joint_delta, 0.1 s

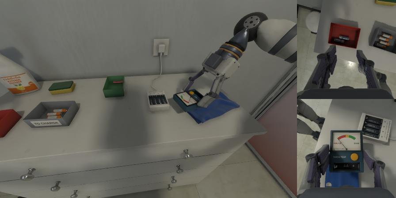R joints 124 55 92 87 -55 -91 -69, 433 -211 86, -13 49 -86, 96 27 1, 79. L joints 137 78 104 91 89 116 -154, 382 485 179, 25 7 -97, 26 -97 0, 49. Torso joints 379. Camera 148 -10 327, 76 -9 -65, -12 -99 0

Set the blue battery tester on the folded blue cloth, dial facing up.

R504514486404495434391489
